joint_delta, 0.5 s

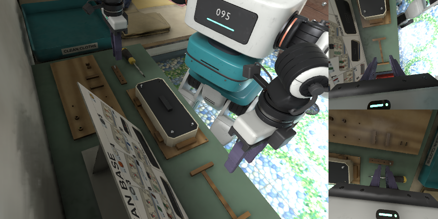R joints 85 76 -74 132 -83 99 -105, 324 -303 83, 0 0 -100, -33 -94 0, 16. L joints 107 56 -90 103 102 -101 -61, 443 281 154, 0 0 -100, -94 33 0, 45. Torso joints 277. Base. Camera 765 289 583, -54 -40 -74, -67 74 9

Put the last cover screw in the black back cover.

R435576470505435433423500 L500500500501500500501500
